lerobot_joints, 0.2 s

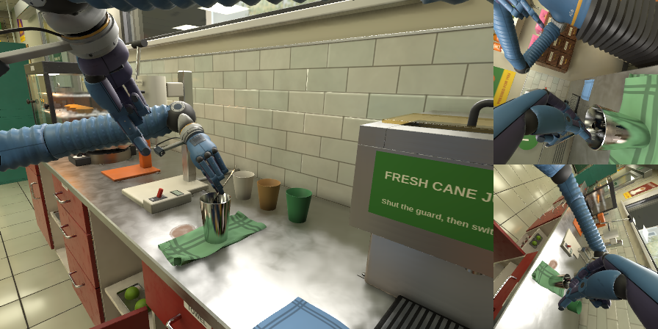R joints 110 5 -78 122 70 -83 43, 413 249 1210, 40 -15 -91, 34 94 0, 11, tips 17 24 144, 15 64 142, 6 34 82, -9 32 71. L joints 64 69 -56 102 132 -74 -96, 658 367 1039, 29 -38 -88, 43 87 -23, 0, tips 16 -30 144, 16 -49 142, 6 -36 76, -9 -33 63. Torso joints 380. Camera 224 -176 1301, 67 69 -27, 72 -70 1
{"right_j1.pos": 110.1, "right_j2.pos": 5.2, "right_j3.pos": -78.4, "right_j4.pos": 122.3, "right_j5.pos": 69.5, "right_j6.pos": -82.7, "right_j7.pos": 43.2, "right_grip.pos": 9, "right_thumb_x.pos": 16.7, "right_thumb_y.pos": 23.7, "right_thumb_z.pos": 144.4, "right_index_x.pos": 15.2, "right_index_y.pos": 64.0, "right_index_z.pos": 142.4, "right_middle_x.pos": 6.0, "right_middle_y.pos": 34.5, "right_middle_z.pos": 81.5, "right_ring_x.pos": -9.0, "right_ring_y.pos": 31.7, "right_ring_z.pos": 70.6, "left_j1.pos": 63.9, "left_j2.pos": 69.0, "left_j3.pos": -55.7, "left_j4.pos": 101.8, "left_j5.pos": 131.7, "left_j6.pos": -73.8, "left_j7.pos": -96.2, "left_grip.pos": 0, "left_thumb_x.pos": 16.5, "left_thumb_y.pos": -30.0, "left_thumb_z.pos": 144.3, "left_index_x.pos": 15.8, "left_index_y.pos": -49.1, "left_index_z.pos": 142.0, "left_middle_x.pos": 6.1, "left_middle_y.pos": -36.1, "left_middle_z.pos": 75.6, "left_ring_x.pos": -8.7, "left_ring_y.pos": -33.2, "left_ring_z.pos": 63.0, "t1.pos": 379.6}

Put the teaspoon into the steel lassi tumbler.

{"right_j1.pos": 110.1, "right_j2.pos": 5.2, "right_j3.pos": -78.5, "right_j4.pos": 122.3, "right_j5.pos": 69.4, "right_j6.pos": -82.6, "right_j7.pos": 43.3, "right_grip.pos": 8, "right_thumb_x.pos": 15.4, "right_thumb_y.pos": 18.0, "right_thumb_z.pos": 142.5, "right_index_x.pos": 14.9, "right_index_y.pos": 64.3, "right_index_z.pos": 142.3, "right_middle_x.pos": 6.2, "right_middle_y.pos": 34.3, "right_middle_z.pos": 81.5, "right_ring_x.pos": -9.0, "right_ring_y.pos": 31.9, "right_ring_z.pos": 70.2, "left_j1.pos": 62.3, "left_j2.pos": 69.6, "left_j3.pos": -56.4, "left_j4.pos": 102.2, "left_j5.pos": 131.7, "left_j6.pos": -72.4, "left_j7.pos": -98.1, "left_grip.pos": 0, "left_thumb_x.pos": 15.5, "left_thumb_y.pos": -33.3, "left_thumb_z.pos": 144.3, "left_index_x.pos": 16.1, "left_index_y.pos": -46.0, "left_index_z.pos": 140.8, "left_middle_x.pos": 6.2, "left_middle_y.pos": -36.4, "left_middle_z.pos": 73.7, "left_ring_x.pos": -8.7, "left_ring_y.pos": -32.7, "left_ring_z.pos": 62.4, "t1.pos": 380.5}
